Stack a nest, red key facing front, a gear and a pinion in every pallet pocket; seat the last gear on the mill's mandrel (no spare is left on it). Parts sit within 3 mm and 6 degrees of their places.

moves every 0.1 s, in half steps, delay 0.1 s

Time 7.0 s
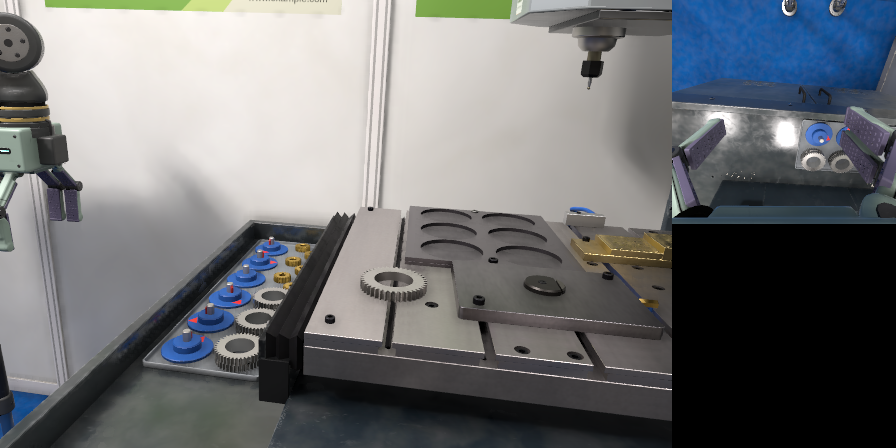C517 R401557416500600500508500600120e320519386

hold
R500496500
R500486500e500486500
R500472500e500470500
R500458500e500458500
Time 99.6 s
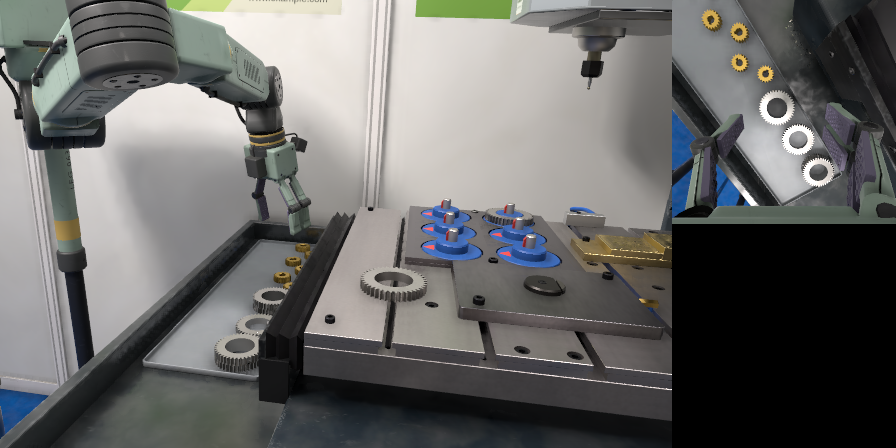C517 R477571483514598515575499434089e448495387

R488600502499490503500
R492594501500492500500
R496574500
R497554499500498500500
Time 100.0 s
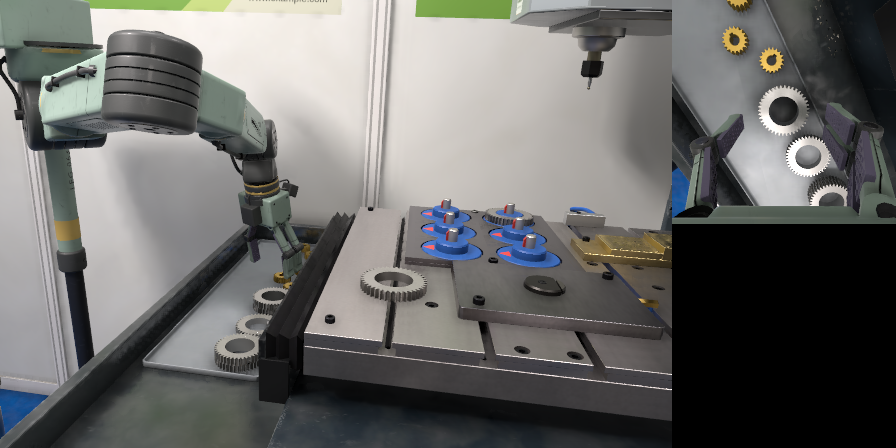C517 R474593484511598515580500440089e453506389

R500526500
hold
hold
hold
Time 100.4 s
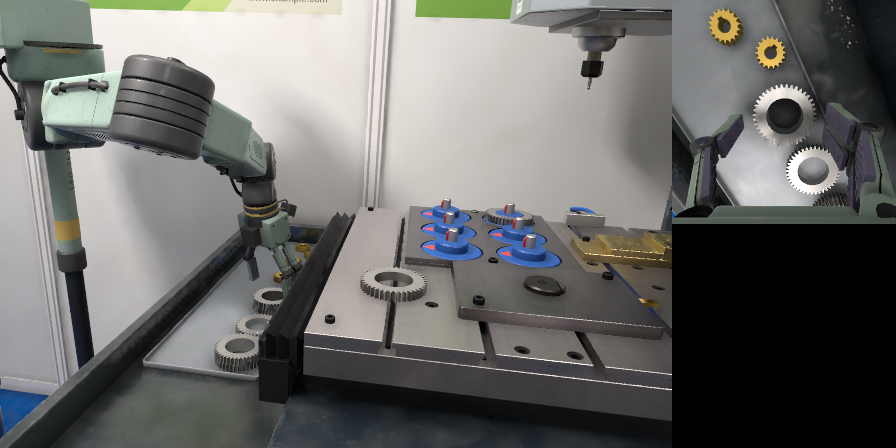C517 R473601484511598516581500441089e455511389

hold
R502516499
R502530499
R500532500
R500522500
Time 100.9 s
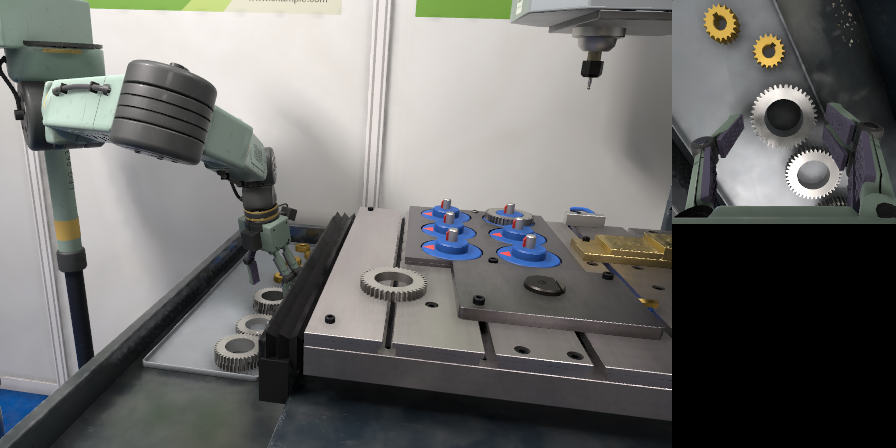C517 R473604484511598516581500441089e456513390

R500514500
R500508500
hold
R500500500
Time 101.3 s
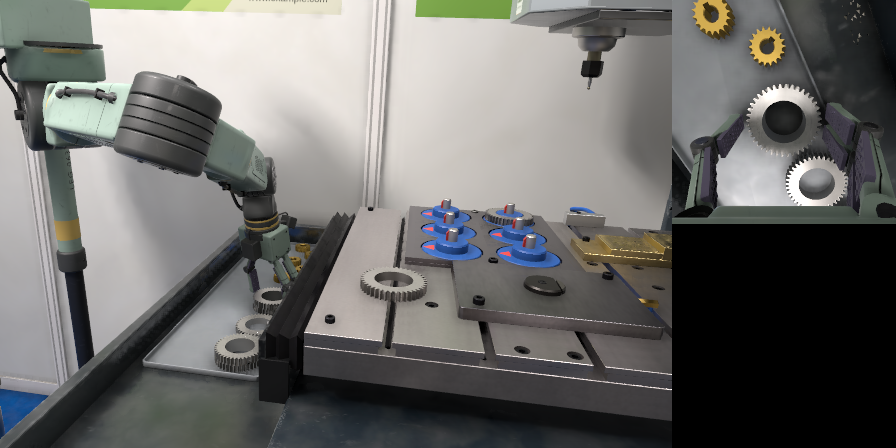C517 R473607484511598515581500441089e456516390

R500500500500500500480
hold
hold
hold
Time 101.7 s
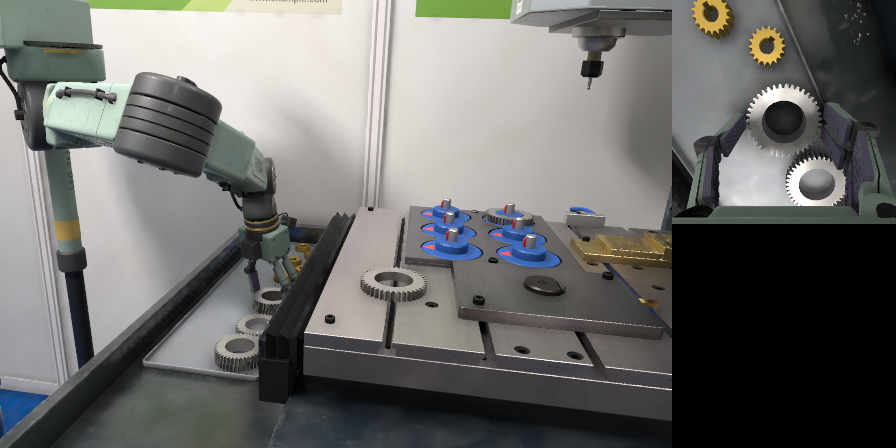C517 R473607484511598516581500441082e456516390

hold
hold
hold
hold
R500476500
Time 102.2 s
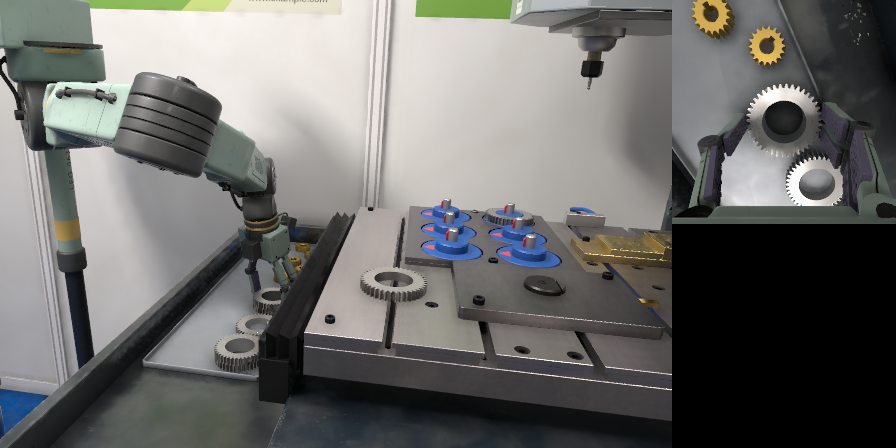C517 R473607484511598516581500441081e456516390

R500448500
R502420499500502500500
R503400497500504500500
R507390495500506500500
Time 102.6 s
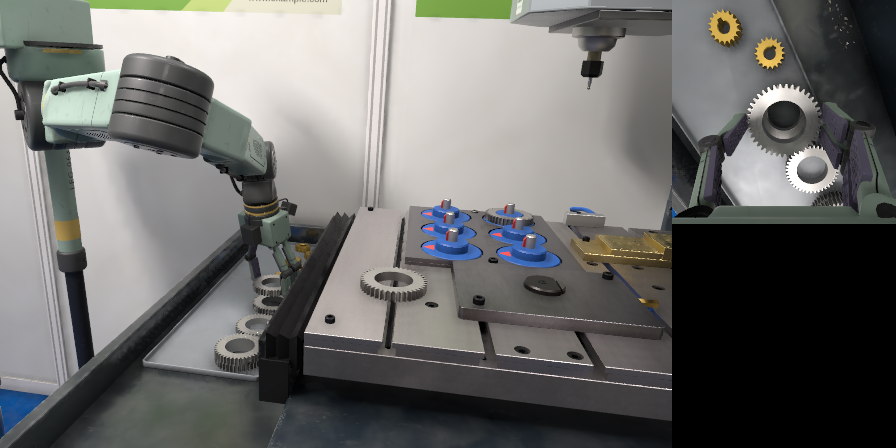C517 R473597484511598515580500440081e454509389

R510390494500510500500
R518390491500512500500
R525392488500512500500
R536396482500510500500
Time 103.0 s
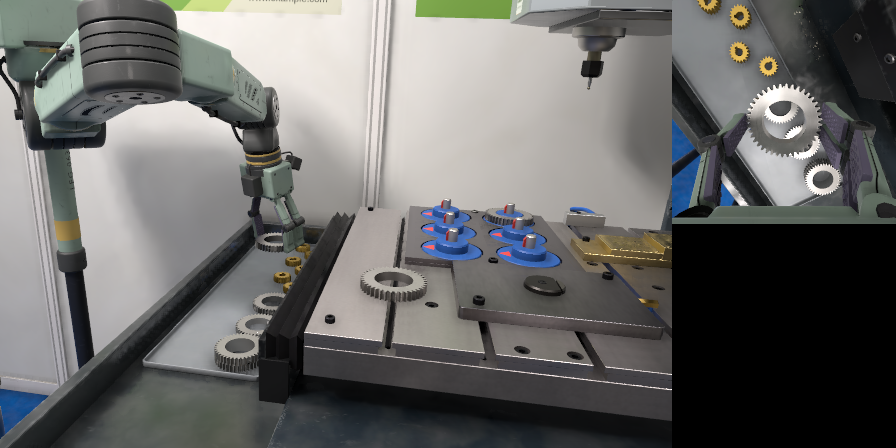C517 R476574482512598515576500435081e448496387

R550402474500512500500
R569424467500512500500
R586444462500512500500
R596462461500512500500
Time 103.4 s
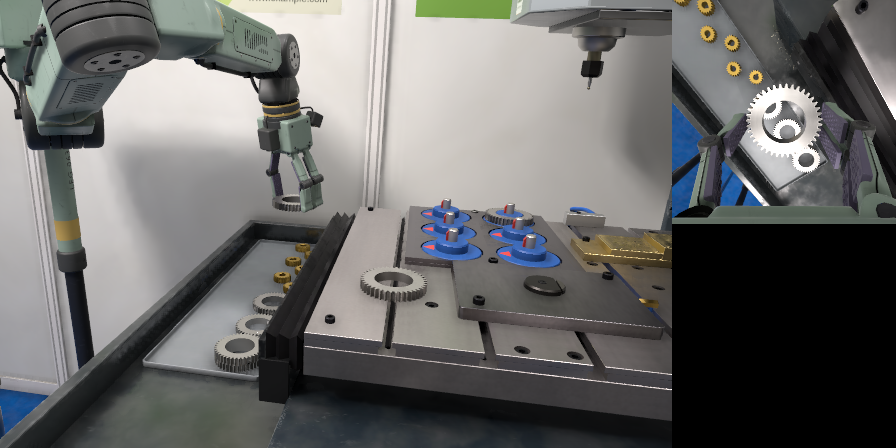C517 R486554477513598513571500429081e442489386

R602472458500512500500
R603482460500512500500
R604486460499512498500
R606490459499512498500
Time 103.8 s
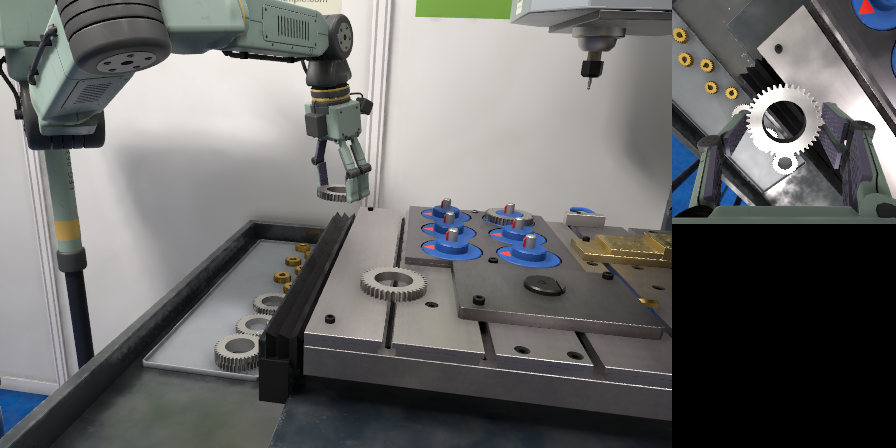C517 R507548469513598513564501423081e445489388

R604492460499512498500
R607494461499512498500
R605496461499512496500
R607498461499512498500
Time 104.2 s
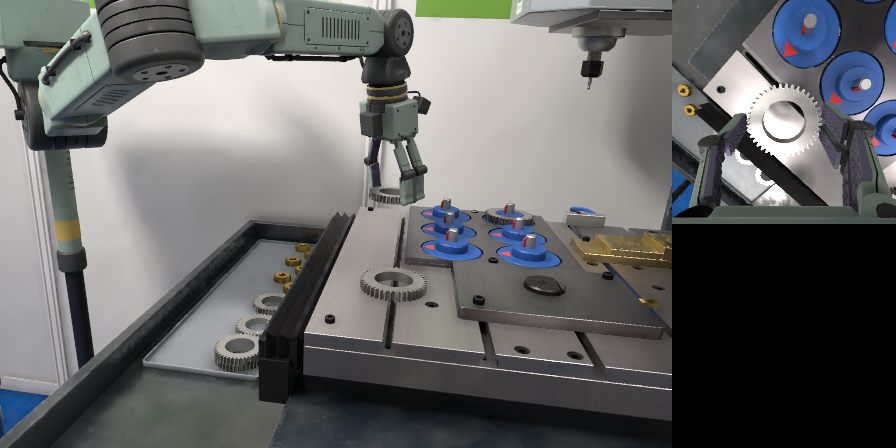C517 R529546461514598512558502418081e453491394

R609498460499512498500
R607500461499512498500
R607500461497512497500
R604500464497510497500
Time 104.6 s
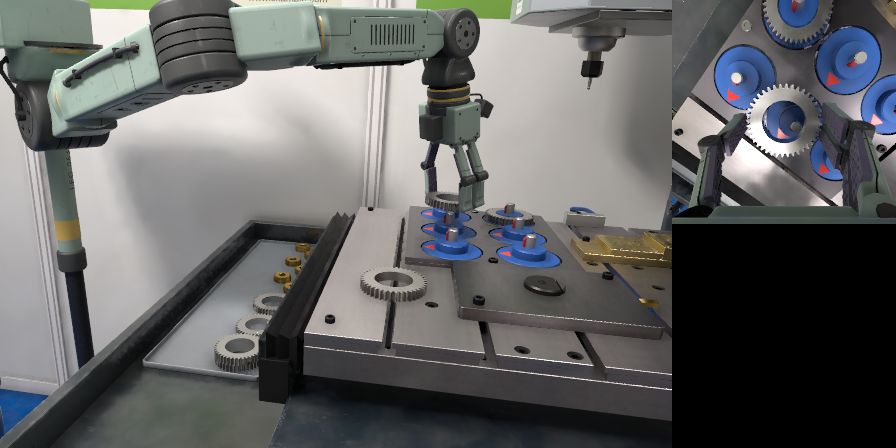C517 R552546452514598511551502414081e464495404

R598498466499508496500
R579498472
R554500479
R530500488497502499500
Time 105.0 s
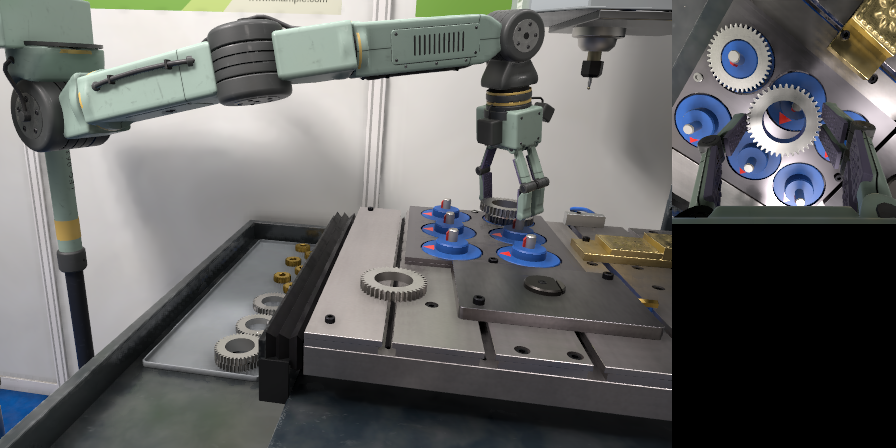C517 R572546445515598510546502411081e475499420

R510498498497502499500
hold
hold
R500514500
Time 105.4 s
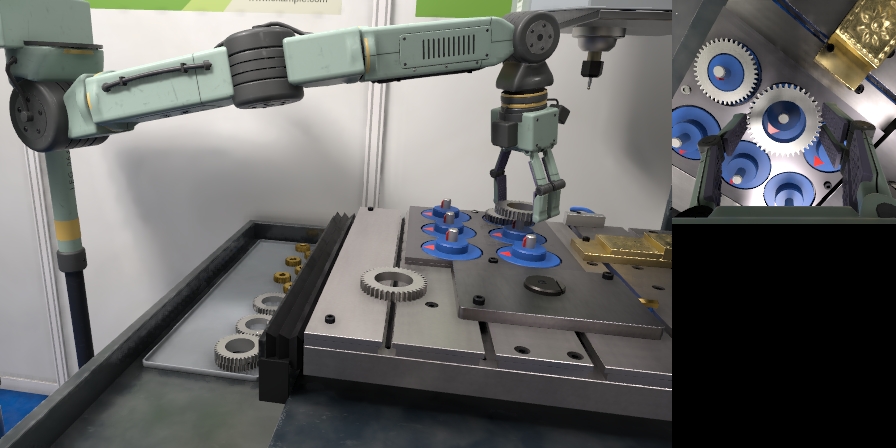C517 R575546444516598509545500411081e477500426

R498528501
R498534501
R500528500
R500524500
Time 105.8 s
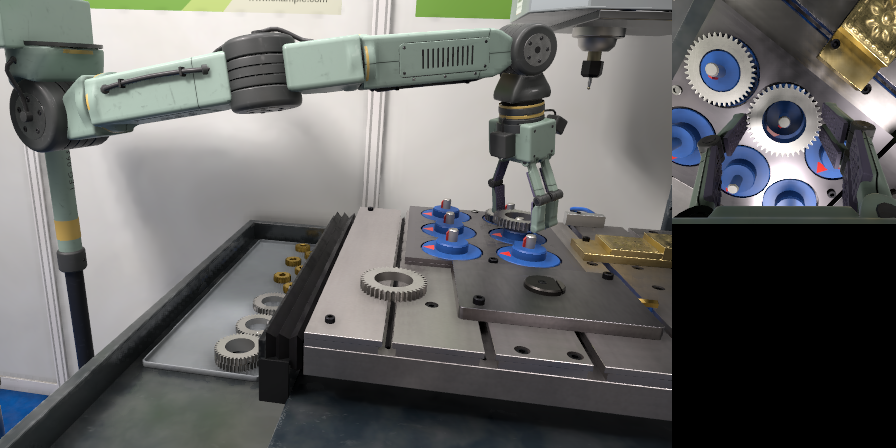C517 R575551444516598508545500411081e477502424

R500520500
R500512500
hold
hold
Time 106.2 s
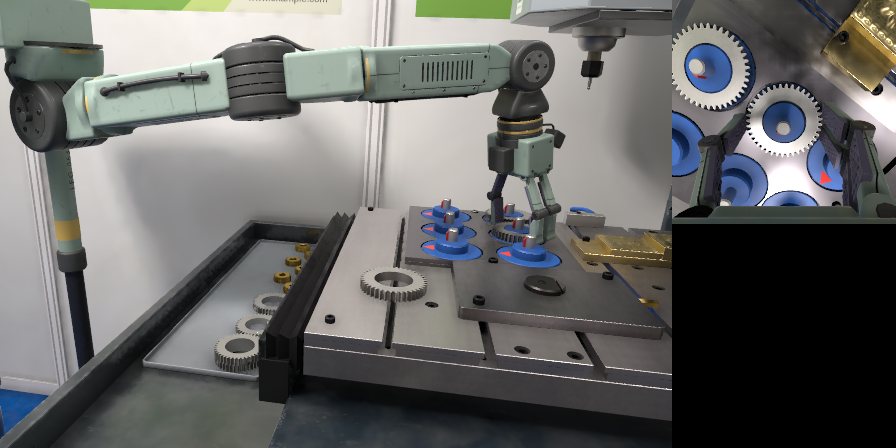C517 R575556444516598508545500411081e477504423

R498500501500500500510
R498500501500500500508
R500500500
hold
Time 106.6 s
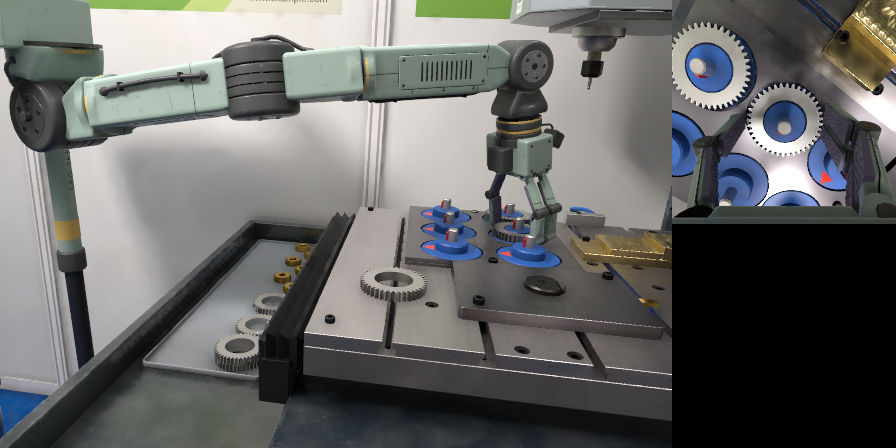C517 R575556444516598508545500411089e477504422

hold
hold
R498476501
R489456500
R457452500498496501500
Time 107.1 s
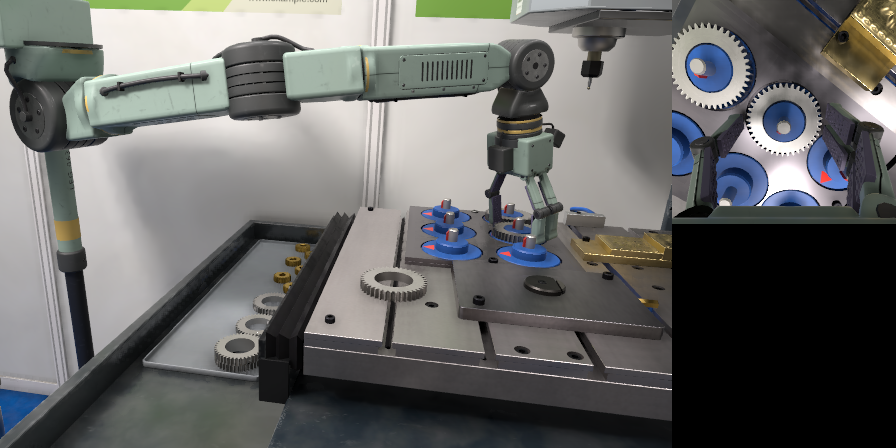C517 R575554444516598508545500411089e477504423

R421466496496492501500
R395482494494488502500
R389494496493484503500
R385500495490480506500
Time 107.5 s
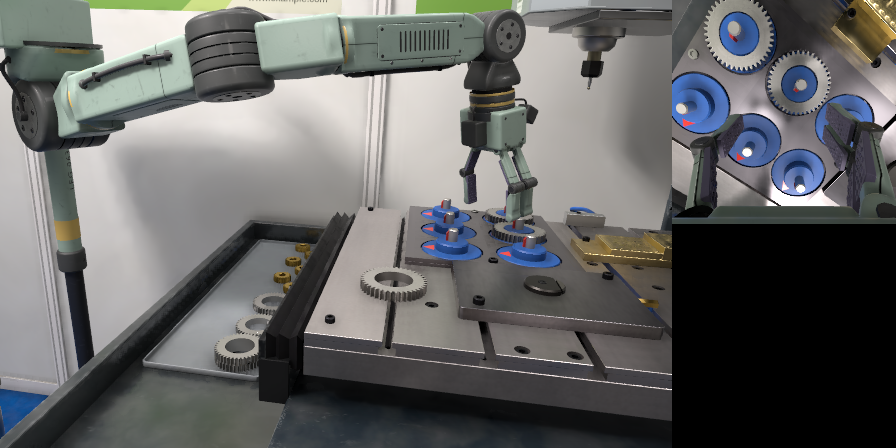C517 R561547444516599506550498413089e467496408

R385500497490480508500
R385502497490480508500
R387502497491480510500
R386502495491480510500e442490456
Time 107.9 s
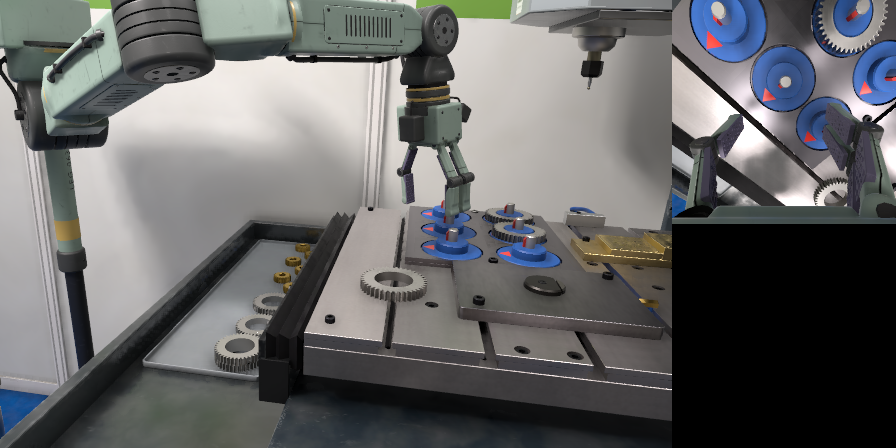C517 R534547443512599500563492423089e450489391

R389504496491480510500e450518453
R386508495491478510500e448520456
R388510494493478509500e445506463
R386512495491480510500e443496469
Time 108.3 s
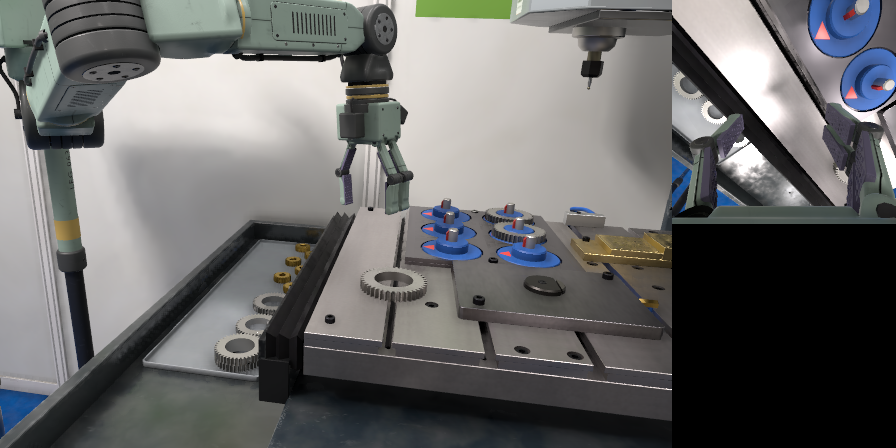C517 R513548442508600495573491432089e441491384

R386516495491480510500
R388526494491480510500
R391536491492480512500
R402552491494480511500
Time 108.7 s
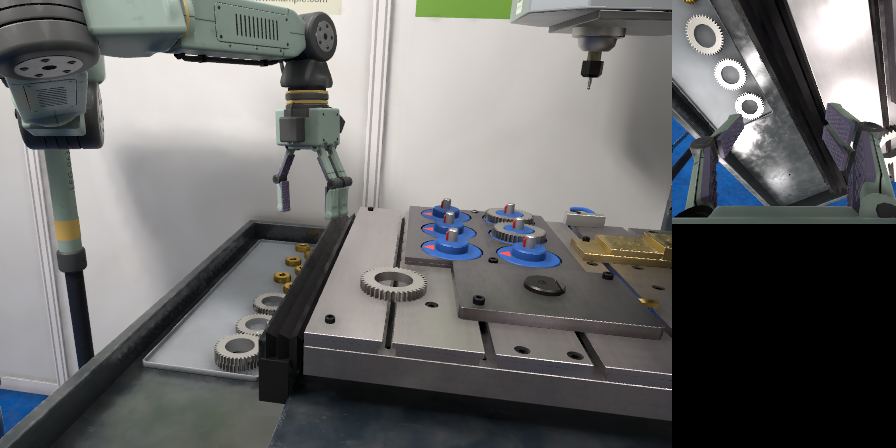C517 R489551440504599489583491444089e429491378

R417568489494480511500
R434588489494480511500
R454598492492480512500
R468606495494480511500
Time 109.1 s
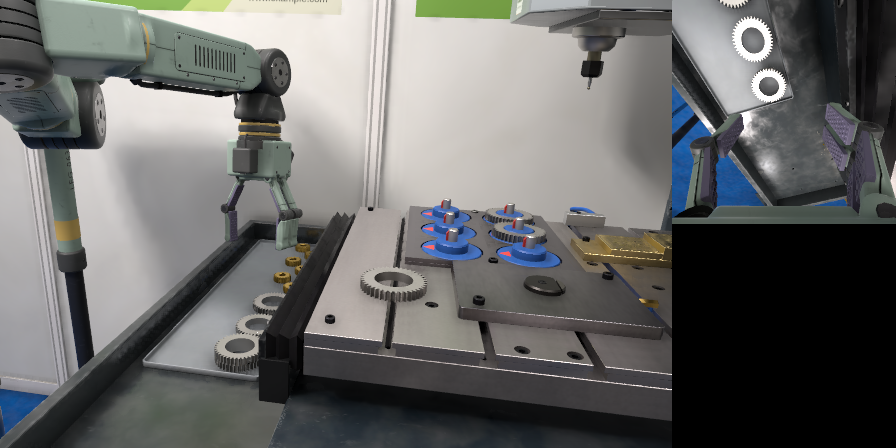C517 R470568437498599483591495459089e423497373

R480606497493482509500
R484606498494484507500
R491598499496488506500
R496580500497492503500e523550500
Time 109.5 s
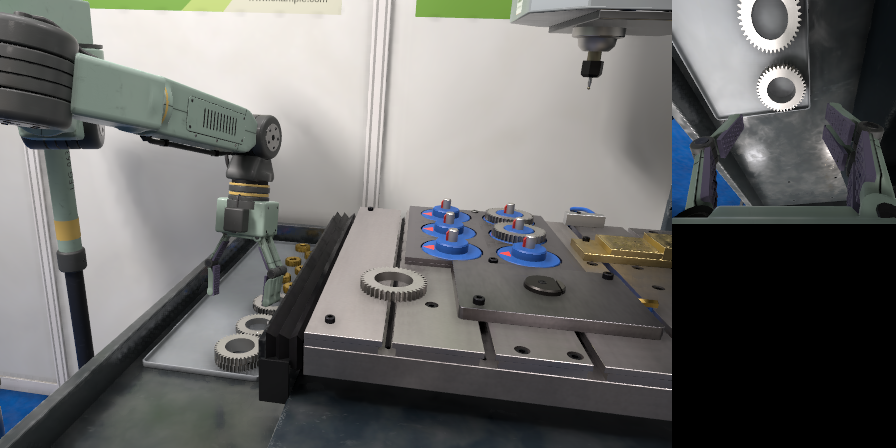C517 R466588437495597478595499470089e428504374

R498556501e515538501
R498528501500498500500
R500508500
hold
